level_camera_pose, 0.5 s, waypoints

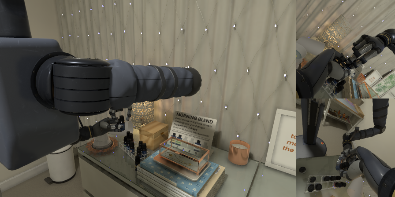R -126 339 806, 0 100 0, -98 0 -21, 36, tips 15 21 124, 24 72 126, 6 73 125, -10 41 66, -21 39 59. L -131 370 811, 99 -2 -15, -15 7 -99, 19, tips 15 -28 124, 21 -62 126, 4 -62 124, -12 -60 122, -28 -58 109. Base. Camera 545, 0 28 96, 100 1 0
R469585452500600500402500479036t500500500i500500500m500500500r500500500l500500500 L467593453599498485485507401019t500500500i500500500m500500500r500500500l500500500 B500500500

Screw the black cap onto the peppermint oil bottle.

R468585452500600500457500410024t500507500i500492500m500493500 L467592453599498485485507401004t502475491i499516494m501506498r500504499
